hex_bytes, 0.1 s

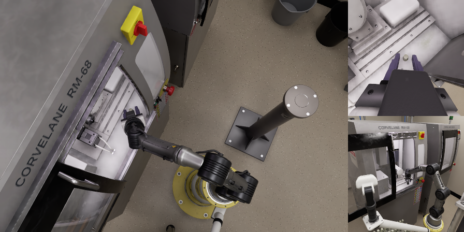R -159 1210 290, -19 80 57, 95 0 31, 34. Camera 1236, 1 98 22, 100 -1 0

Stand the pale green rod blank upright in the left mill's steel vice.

80B80281A800800800932
